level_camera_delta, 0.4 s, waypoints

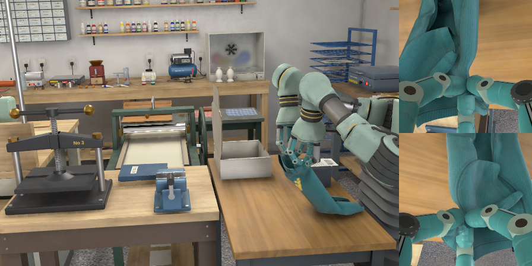R 276 438 1283, 4 97 -24, -11 -24 -97, 2, tips 0 -10 143, 8 4 142, -7 3 142. L 290 435 1191, -4 97 24, 41 23 -88, 2, tips 0 10 143, 7 -4 142, -8 -4 143. Base. Camera 622, -1 27 96, 100 3 0

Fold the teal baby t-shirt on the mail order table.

R517460513500500500514t500520488i475487480m523488481 L514460513500501500515t500480487i476514480m527514478 B500501500
